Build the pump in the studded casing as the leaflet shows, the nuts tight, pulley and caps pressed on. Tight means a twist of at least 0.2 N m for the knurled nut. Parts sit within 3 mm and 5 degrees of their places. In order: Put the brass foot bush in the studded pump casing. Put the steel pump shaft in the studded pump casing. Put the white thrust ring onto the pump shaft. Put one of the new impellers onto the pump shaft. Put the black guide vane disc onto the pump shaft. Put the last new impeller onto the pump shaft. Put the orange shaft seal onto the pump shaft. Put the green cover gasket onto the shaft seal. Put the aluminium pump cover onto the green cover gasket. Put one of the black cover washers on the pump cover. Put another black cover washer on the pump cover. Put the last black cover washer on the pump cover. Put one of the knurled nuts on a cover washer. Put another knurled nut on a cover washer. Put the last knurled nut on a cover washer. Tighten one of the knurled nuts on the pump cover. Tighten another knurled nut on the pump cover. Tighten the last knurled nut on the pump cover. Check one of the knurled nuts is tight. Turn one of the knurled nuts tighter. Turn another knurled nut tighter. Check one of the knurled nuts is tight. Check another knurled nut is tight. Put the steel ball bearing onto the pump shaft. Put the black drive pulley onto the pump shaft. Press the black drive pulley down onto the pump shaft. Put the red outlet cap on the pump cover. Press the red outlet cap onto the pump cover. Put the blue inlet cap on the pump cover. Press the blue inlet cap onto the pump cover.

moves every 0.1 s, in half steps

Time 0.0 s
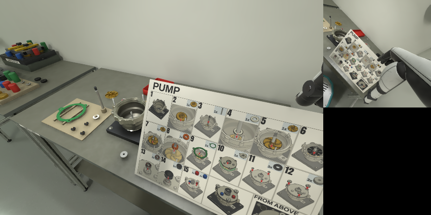C539 R548532271500600501518499598137t521485675i530648677m506649678r482650673l460647646e444483241

hold
R498500501i499500500m500498500
Ri497500500m500473498r500485502l500497502
Ri494500500m501437479r501441491l502469509
Ri493500499m502422446r502416458l509424494
Rm503443439r503428424l511413455
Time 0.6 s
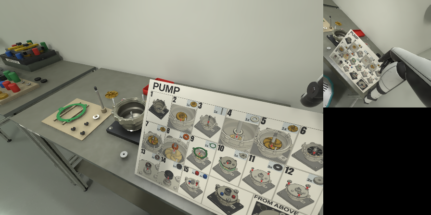C539 R548532271500600501518499598104t521484675i523646677m507574641r484574648l466590651e444483241

Rm502476455r501466433l506444432
Rm501495482r501493464l502483451
Rm500498491r501500491l501500480
Rt500501501i500504499m500500494r501500497l501502494
R495498507t500502501
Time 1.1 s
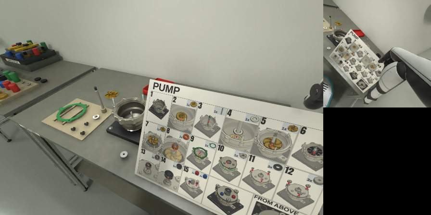C539 R548532271500600501518499598098t521484675i522644678m508562607r486557594l470555587e444483241

R489498519t500502501i499501500l500501496
R482498534t500504501
R474500549t500507502i500494502m500500498r500501499l500500498
R467500562t500504501i500495501m500500499r500501500l501500500
R463500573t500504501i500495501l501500500
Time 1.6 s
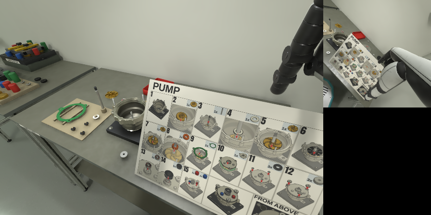C539 R541532283500600501518500598088t522492677i521640679m509562605r486557593l470555585e439483241

R462500576t500512502i500488502m500500498r500500498l501500498
R461500576t500500499i500500499m500500501r500500501l501500500
R458500576t500503499i500496499r500500501l500500501
R456500577t500504498i500496498l500500501
R456500577t500509499i500490499
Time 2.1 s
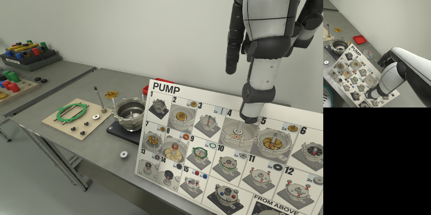C539 R530532305500600500518500598075t522500677i521630678m509562606r486557594l470555585e434484237

R459500577t500511500i500496500
R460500575t500512500i500494500
R460498575t500505500i500493500
R459496577t500508500i500488500
R459498577t500504500i500494500
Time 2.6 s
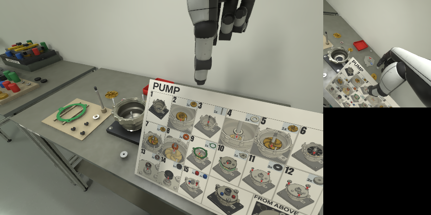C539 R519532326500600500518500598056t522513677i521618678m509562606r486557594l470555585e434484234

R459498577t500509500i500492500
R461498576t500510500
R461498576t500510500i500490500
R459498577t500510500i500495500
R461500574t500510500i500491500
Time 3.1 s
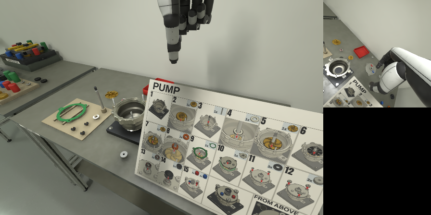C539 R508532347500600500518500598037t522527677i522608678m509562606r486557594l470555585e440483236

R466502565t500503500i500495500
R475502551t500503500i500495500
R483500536t500503500i500495500
R490498521
R496498506i500498500
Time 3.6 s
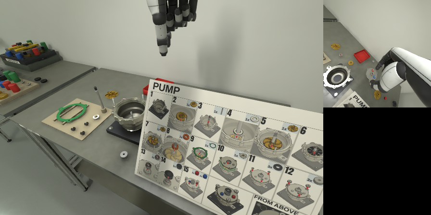C539 R503532358500600500518500598027t522533677i522601678m509562606r486557594l470555585e444483240

Rt501511498i501490498m500500497r500500497l500500498
Rt500501500i499498500m500499500r500500499l501500500
Rt500506499i500493499m500500499r500500499l500500499
Rt499495501i499503501m500500502r500500502l500500501
Rr500500501
R501498497
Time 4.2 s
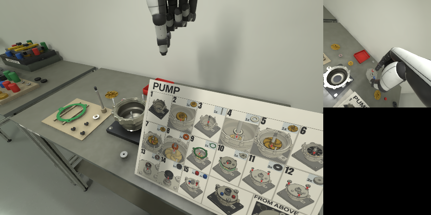C539 R503532358500600501518499598023t521536676i522598678m509562605r486557594l469555584e444483240

Rl501500500
hold
R499498498
hold
R498500501
R494504510500502500500
R489508522500504500500
R481514537500508500500
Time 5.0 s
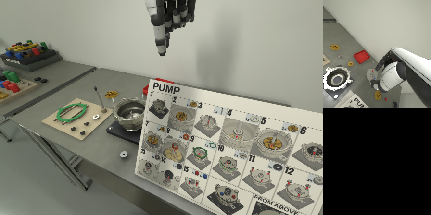C539 R501533360500600501519499598025t521534677i522598678m509562605r486557594l470555584e445483240

R475520547500510500500
R474530554502510499500
R472536555502512499500
R472542550500514500500
R471544544502514499500
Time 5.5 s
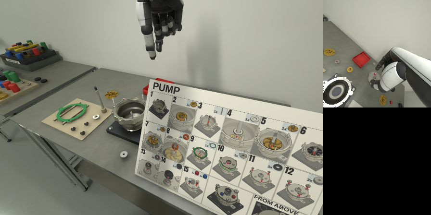C539 R494542375500600500530500595025t521534677i522598678m509562605r486557594l470555584e448483247

R472550537502516499500
R472556533502518499500
R473564530502518499500
R475566526502518499500
R479562520502516499500
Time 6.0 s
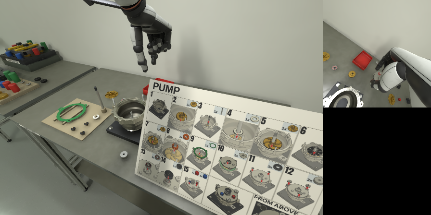C539 R487558384500600500546500589025t521534677i522599678m509562605r486557594l470555584e448484254

R483556515503514501500
R488542508502510499500
R493526504502506499500
R496512500
R499502498500502500500
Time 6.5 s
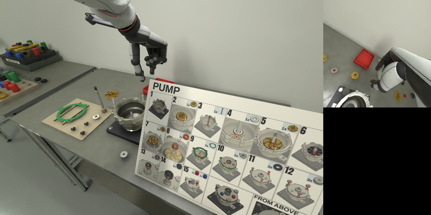C539 R484569387501600501553499585025t521534677i522599678m509562605r486557594l470555584e448484257

hold
hold
R496500502500504500500
R493500508502508499500
R489502513502514499500
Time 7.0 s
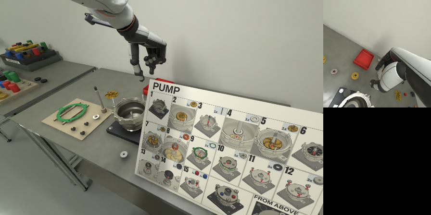C539 R483569388501600501556499583025t521534677i522599678m509562605r486557594l470555584e448485258

R485506514502520499500
R481514519501524497500
R480520522501526497500t500501500
R481526519502528499500
R481532516502528499500
